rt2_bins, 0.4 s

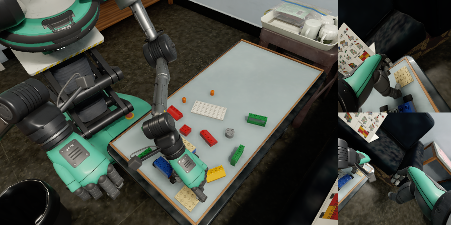R 575 -142 258, 0 0 -100, 98 17 0, 29, tips 15 25 124, 24 69 125, 6 69 125, -10 40 66, -22 39 60. L 642 25 60, 0 0 -100, -100 -9 0, 37, tips 15 -11 112, 15 -83 114, 6 -44 74, -10 -41 66, -21 -39 60. Camera 837 -145 699, -54 38 -76, 65 76 -8

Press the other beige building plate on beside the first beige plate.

0 128 128 128 128 128 128 177 128 128 128 128 128 128 128 128 128 128 128 128 128 128 128 130 126 100 128 128 128 155 128 128 128 128 128 128 128 128 128 128 128 128 128 128 128
